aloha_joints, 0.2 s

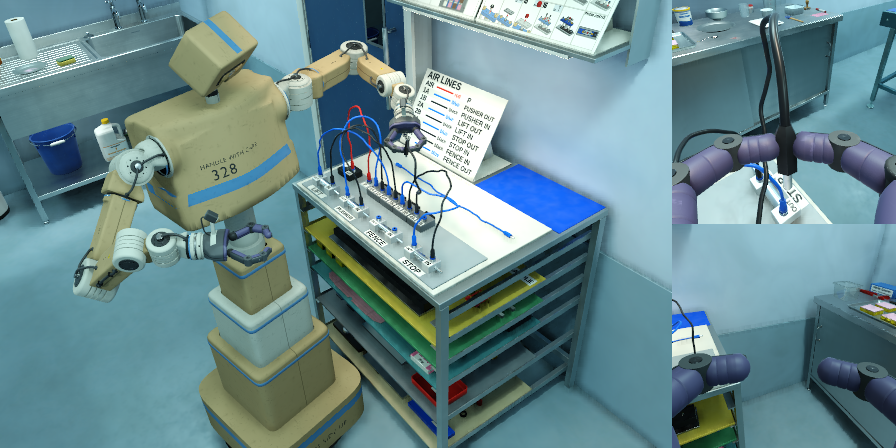R joints 29 46 -2 120 -52 -1 162, 481 -198 378, 64 76 -9, 77 -64 0, 40, tips 0 -29 131, 0 28 131. L joints 83 104 -94 121 -10 28 167, 393 353 321, 66 -71 -26, -73 -68 1, 6, tips 0 13 129, 0 -10 130. Torso joints 588. Base. Camera 1386 -761 1157, -63 52 -58, 69 72 -10
[1.453, 1.817, -1.638, 2.114, -0.167, 0.487, 2.915, 0.05, 0.000, 0.013, 0.129, 0.000, -0.010, 0.130, 0.499, 0.810, -0.032, 2.087, -0.904, -0.017, 2.826, 0.32, 0.000, -0.029, 0.131, 0.000, 0.028, 0.131, 0.588, 0.000, 0.000, 0.000]

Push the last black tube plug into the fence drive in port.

[1.454, 1.812, -1.637, 2.113, -0.168, 0.482, 2.917, 0.00, 0.000, 0.002, 0.123, 0.000, 0.009, 0.117, 0.500, 0.810, -0.033, 2.079, -0.904, -0.013, 2.822, 0.32, 0.000, -0.029, 0.131, 0.000, 0.028, 0.131, 0.588, 0.007, -0.009, 0.023]
